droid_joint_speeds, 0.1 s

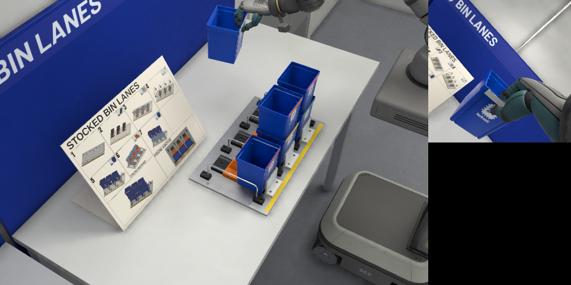R joints 10 55 87 87 -114 71 80, 553 325 367, 40 5 -92, 91 11 40, 0, tips 13 33 104, 17 41 105, 7 43 105. Torso joints 593. Base. Camera 11 1348 1159, 36 -57 -74, -85 -52 -1

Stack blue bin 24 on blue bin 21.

[-0.78, -0.07, -0.13, -0.42, 0.07, 0.45, 0.08, 1.00, 0.000, 0.000, 0.000, 0.000, 0.000, 0.000, 0.000, 0.000, 0.000, 0.001, 0.000, 0.000, 0.00]
